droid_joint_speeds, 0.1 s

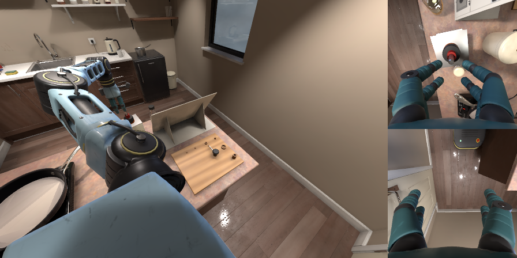R joints -31 146 33 94 -44 76 120, 485 -239 1285, 0 0 -100, 0 100 0, 112, tips 19 -66 131, 19 66 131, -19 66 131, -19 -66 131. L joints 65 119 -87 51 112 -83 18, 62 781 1162, 0 -1 -100, -5 -100 1, 35, tips 19 25 131, 19 -26 131, -19 -25 131, -19 25 131. Torso joints 879. Base. Head 58 45. Camera 95 72 1582, 38 60 -71, 85 -53 0

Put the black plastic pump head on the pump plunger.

[0.00, -0.01, 0.00, 0.00, 0.00, 0.00, 0.00, 0.00, 0.000, 0.000, 0.000, 0.000, 0.000, 0.000, 0.000, 0.000, 0.000, 0.000, 0.000, 0.000, -0.21, 0.39, 0.41, 0.72, -0.08, -0.12, 0.41, 0.68, 0.000, 0.000, 0.000, 0.000, 0.000, 0.000, 0.000, -0.018, 0.000, 0.000, 0.015, 0.001, 0.001, 0.000, 0.000, 0.00, 0.00, 0.00]
